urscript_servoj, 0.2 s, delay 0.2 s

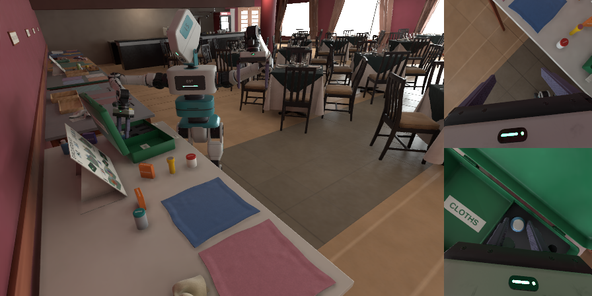R joints -25 94 20 126 73 -72 58, 412 -407 868, 33 -9 -94, -28 -96 0, 50. L joints 129 57 -87 78 -82 112 -157, 487 400 1189, 31 0 -95, 0 -100 0, 128. Torso joints 302. Base. Camera 1729 348 1500, -87 -8 -48, -8 100 -3
servoj([-0.4393, 1.6442, 0.3487, 2.2036, 1.2758, -1.2602, 1.0070]) # right
rq_move(156) # right
servoj([2.2521, 0.9942, -1.5241, 1.3672, -1.4397, 1.9617, -2.7375]) # left
rq_move(0) # left
set_torso([0.302])
set_base([0.000, 0.000, 0.0000])

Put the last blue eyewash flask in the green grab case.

servoj([-0.2413, 1.5016, 0.4649, 2.2213, 1.3896, -1.5796, 0.8877]) # right
rq_move(150) # right
servoj([2.2534, 0.9929, -1.5236, 1.3685, -1.4393, 1.9629, -2.7351]) # left
set_base([0.000, 0.000, 0.0005])
